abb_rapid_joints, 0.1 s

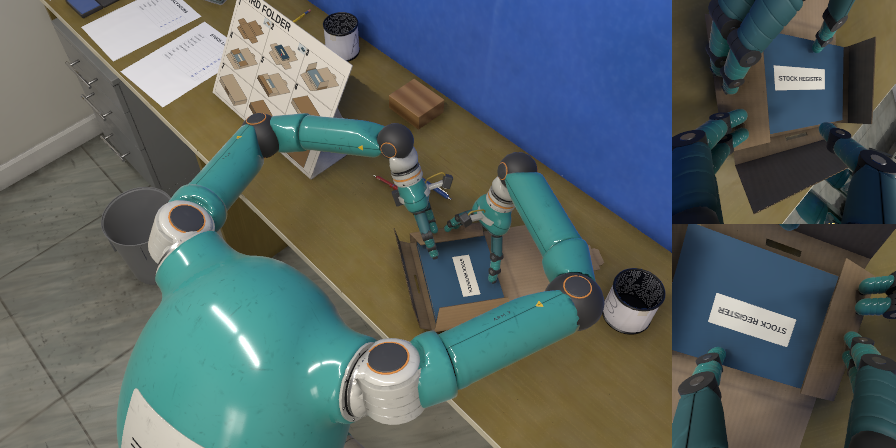R joints 110 58 -75 86 109 -88 -16, 526 -133 44, -26 16 -95, 39 92 5, 126, tips 0 -75 146, 12 73 147, -12 74 146. L joints 102 43 -56 99 -85 77 -61, 475 -59 78, -12 -48 -87, -70 -58 42, 79, tips 0 48 146, 12 -48 147, -12 -48 146. Torso joints 332. Base. Camera -272 -508 1302, 43 42 -80, 62 -78 -7
T_ROB_R: MoveAbsJ [110.0,58.4,-74.6,86.2,108.9,-88.5,-16.1], vmax, fine, tool0;
T_ROB_R: g_MoveTo 126.1;
T_ROB_R: Set_thumb [0.0,-75.2,145.7];
T_ROB_R: Set_index [11.5,73.5,147.1];
T_ROB_R: Set_middle [-11.5,74.2,146.5];
T_ROB_L: MoveAbsJ [101.5,43.2,-56.2,99.3,-84.9,76.7,-61.3], vmax, fine, tool0;
T_ROB_L: g_MoveTo 78.9;
T_ROB_L: Set_thumb [0.0,48.2,145.7];
T_ROB_L: Set_index [11.5,-48.0,146.9];
T_ROB_L: Set_middle [-11.5,-47.6,146.3];
Set_torso [332.1];
Set_base [0.0,0.0,0.0];

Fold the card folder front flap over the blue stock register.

T_ROB_R: MoveAbsJ [110.1,58.2,-74.7,86.0,108.9,-88.6,-16.0], vmax, fine, tool0;
T_ROB_R: Set_index [11.5,74.0,146.3];
T_ROB_R: Set_middle [-11.5,70.9,147.8];
T_ROB_L: MoveAbsJ [101.2,42.7,-56.7,99.6,-85.6,76.2,-60.8], vmax, fine, tool0;
T_ROB_L: g_MoveTo 79.5;
T_ROB_L: Set_thumb [0.0,47.6,145.7];
T_ROB_L: Set_index [11.5,-48.5,147.2];
T_ROB_L: Set_middle [-11.5,-47.3,146.3];
Set_base [0.1,0.1,0.0];
